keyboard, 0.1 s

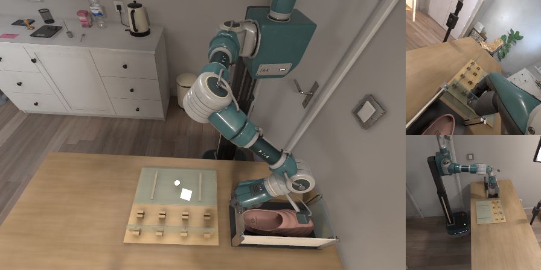R 159 635 210, -10 99 -2, -99 -11 -11, 0, tips 17 40 124, 22 53 126, 5 51 125, -12 50 121, -27 49 109. Base. Camera 802, 4 77 64, 100 -5 0

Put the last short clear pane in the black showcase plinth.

> f12
